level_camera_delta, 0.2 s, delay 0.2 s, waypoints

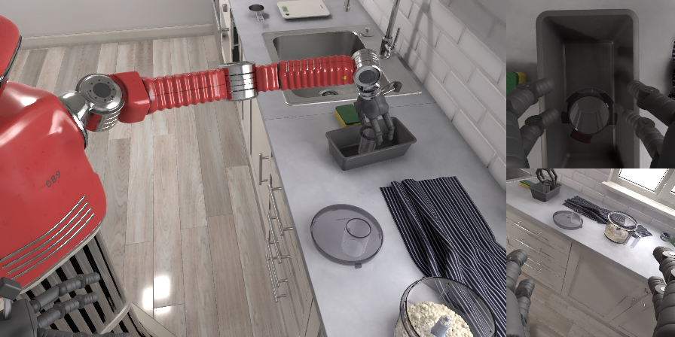R -213 596 291, 82 39 43, 55 -29 -78, 126, tips 18 -74 147, 18 74 147, -18 74 147, -18 -74 147. L 366 824 988, 33 94 10, 28 0 -96, 74, tips 18 45 146, 18 -45 147, -18 -44 146, -18 44 147. Camera 922, 0 71 71, 100 0 0

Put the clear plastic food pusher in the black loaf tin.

R500500500 L500482500500500500519t500511500i500489500m500488500r500512500
